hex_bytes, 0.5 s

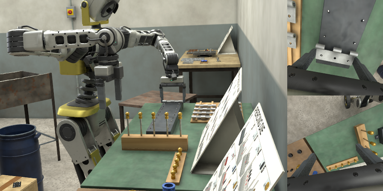R -122 294 1264, 0 100 0, 36 0 93, 110. L 126 466 1952, 0 100 0, -98 0 19, 100. Base. Camera 511, -1 22 98, 100 5 0

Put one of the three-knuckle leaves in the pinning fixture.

8008008008008008000008057FE8178008008002C3800800800
